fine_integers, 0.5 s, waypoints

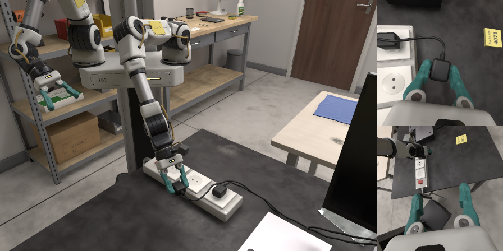R 413 -182 317, 45 61 -65, 74 -66 -11, 72. L 590 158 105, 57 30 -77, 46 -89 -1, 33. Camera 1228 133 688, -86 8 -50, 8 100 1
41299,-18166,31739,-23260,-9679,-9987,7200,59037,15756,10501,-27234,-6553,-9868,3258

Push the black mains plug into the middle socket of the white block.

41267,-18114,31761,-23276,-9689,-9997,7200,55812,18103,10704,-29796,1489,-10764,2311
